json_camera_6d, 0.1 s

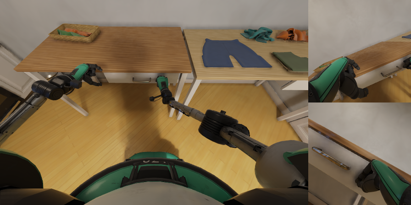R 20 -168 782, -25 -31 92, -7 -94 -34, 0, tips 8 41 124, 18 43 123, 6 43 68, -10 41 61, -21 40 55. L -285 -135 539, 34 6 94, 1 100 -7, 42, tips 15 -8 124, 15 -86 126, 6 -44 74, -10 -40 66, -22 -40 59. Base. Head 0 52. Camera 1295, 0 -53 -85
{"right": {"position": [0.020, -0.168, 0.782], "rotation": [-0.966, 0.150, -0.211, -0.072, -0.939, -0.337], "gripper": 0.000, "thumb": [0.008, 0.041, 0.124], "index": [0.018, 0.043, 0.123], "middle": [0.006, 0.043, 0.068], "ring": [-0.010, 0.041, 0.061], "little": [-0.021, 0.040, 0.055]}, "left": {"position": [-0.285, -0.135, 0.539], "rotation": [0.939, -0.029, -0.343, 0.006, 0.998, -0.066], "gripper": 0.042, "thumb": [0.015, -0.008, 0.124], "index": [0.015, -0.086, 0.126], "middle": [0.006, -0.044, 0.074], "ring": [-0.010, -0.040, 0.066], "little": [-0.022, -0.040, 0.059]}, "base": [0.000, 0.000, 0.000], "head": [-0.001, 0.906]}

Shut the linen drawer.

{"right": {"position": [0.022, -0.159, 0.775], "rotation": [-0.963, 0.149, -0.225, -0.071, -0.944, -0.321], "gripper": 0.000, "thumb": [0.015, 0.047, 0.123], "index": [0.018, 0.042, 0.123], "middle": [0.006, 0.044, 0.069], "ring": [-0.010, 0.041, 0.062], "little": [-0.021, 0.040, 0.055]}, "left": {"position": [-0.285, -0.135, 0.540], "rotation": [0.939, -0.029, -0.343, 0.006, 0.998, -0.067], "gripper": 0.042, "thumb": [0.015, -0.008, 0.124], "index": [0.015, -0.086, 0.125], "middle": [0.007, -0.044, 0.074], "ring": [-0.010, -0.040, 0.065], "little": [-0.021, -0.040, 0.059]}, "base": [0.000, 0.000, 0.000], "head": [0.000, 0.905]}
